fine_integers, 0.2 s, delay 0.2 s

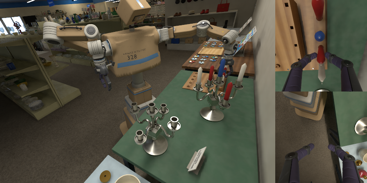R 284 -327 261, 0 0 -100, 98 22 0, 38, tips 0 -28 146, 0 27 147. L 419 573 96, 0 0 -100, 87 49 0, 20, tips 0 18 146, 0 -18 147. Base. Camera 1009 -429 637, -79 32 -53, 44 89 -12
28397,-32680,26075,-19578,-24537,20,3818,0,-2752,14640,0,2727,14681,41931,57261,9606,15919,27035,-9,1958,0,1810,14609,0,-1808,14677,0,0,0

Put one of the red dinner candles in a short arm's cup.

28403,-32690,26069,-19571,-24528,7,3814,0,-2768,14673,0,2736,14612,41939,57262,9602,15921,27034,-9,99,0,757,14260,0,-238,14088,-7,16,1
